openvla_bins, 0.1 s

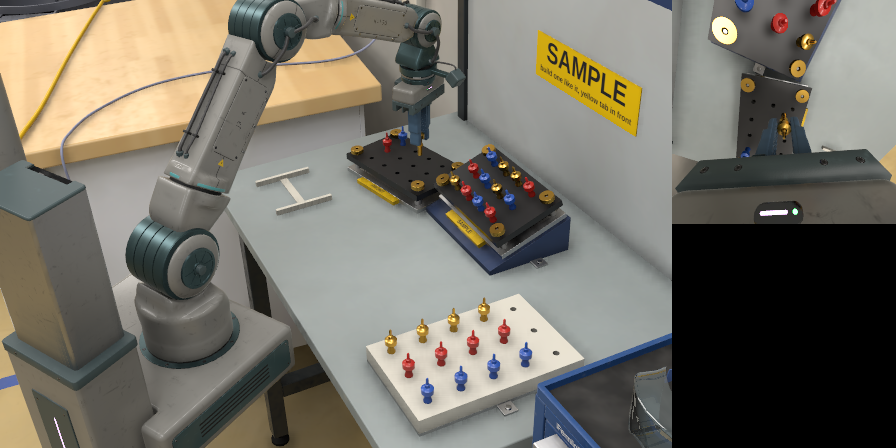R 162 -171 1762, 7 83 55, -60 47 -64, 18. Base. Camera 1782, -7 -83 -55

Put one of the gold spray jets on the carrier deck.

127 120 147 127 127 128 0 128 128 128
